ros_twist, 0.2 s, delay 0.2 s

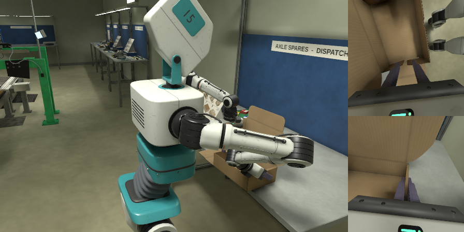R 494 -124 44, 81 6 -58, 6 -100 -1, 9. L 435 111 84, 3 0 -100, -100 2 -3, 45. Base. Camera -296 -893 700, 36 87 -34, 92 -39 0

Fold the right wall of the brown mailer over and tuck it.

right_twist: {linear: {x: 0.060, y: 0.026, z: -0.054}, angular: {x: 0.03, y: -0.25, z: 0.20}}
right_gripper: {position: 0.009}
left_twist: {linear: {x: 0.000, y: 0.000, z: 0.000}, angular: {x: 0.00, y: 0.00, z: 0.00}}
left_gripper: {position: 0.048}
cmd_vel: {linear: {x: 0.000, y: 0.000}, angular: {z: 0.00}}
